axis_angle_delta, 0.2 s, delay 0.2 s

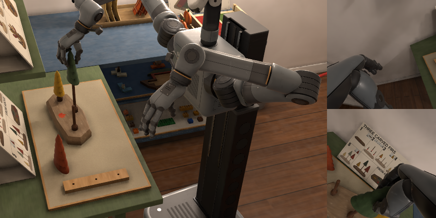R 492 -309 296, 1 2 -100, 100 -3 1, 21, tips 16 25 124, 25 62 125, 6 62 125, -14 43 56. L 416 314 417, 0 0 -100, -96 -28 0, 96, tips 17 13 122, 29 -106 123, 6 -107 125, -18 -107 121. Camera 964 1304 1297, -40 -70 -59, -89 46 5

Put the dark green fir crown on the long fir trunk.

right position: 0.1 0.0 -0.9; gripper: 0.6; thumb: 0.2 1.4 -0.3; index: -0.1 -0.9 -0.3; middle: 0.0 -0.5 -0.2; ring: 0.0 0.0 0.0
left position: 0.0 0.0 0.0; rotation: 0.04 -0.01 -1.00 0.1
